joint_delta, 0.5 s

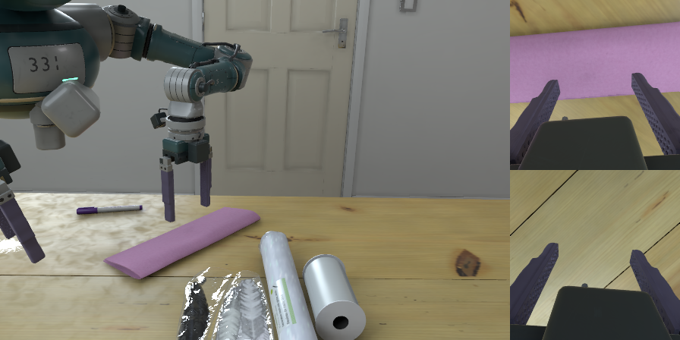R joints 76 58 -78 115 93 -78 -33, 313 -149 127, 1 31 -95, 100 -4 0, 80. L joints 65 50 -79 123 72 -92 75, 275 169 68, 0 1 -100, 8 -100 -1, 80. Torso joints 496. Camera 960 -378 452, -65 69 -33, 72 69 2

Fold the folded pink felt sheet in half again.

R502500486498496512497500 L493499495496491507498500 T515
